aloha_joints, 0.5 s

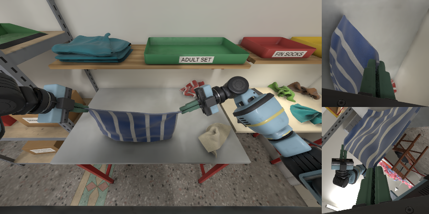R joints 75 36 -39 95 119 -78 -115, 488 -89 990, -23 91 -35, -49 -41 -77, 2. L joints 71 67 -29 132 68 -84 -41, 484 301 1000, 56 -18 -81, 82 0 57, 3. Torso joints 400. Base. Head 0 46. Camera 198 0 1305, 70 0 -72, 0 -100 0
[1.245, 1.175, -0.510, 2.303, 1.183, -1.465, -0.713, 0.02, 1.315, 0.633, -0.680, 1.664, 2.075, -1.359, -2.015, 0.02, 0.400, 0.000, 0.000, 0.000, 0.002, 0.799]

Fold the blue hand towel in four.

[1.226, 1.067, -0.591, 2.149, 1.037, -1.393, -0.803, 0.00, 1.363, 0.531, -0.707, 1.419, 1.996, -1.426, -2.229, 0.00, 0.400, 0.000, 0.000, 0.000, 0.002, 0.800]
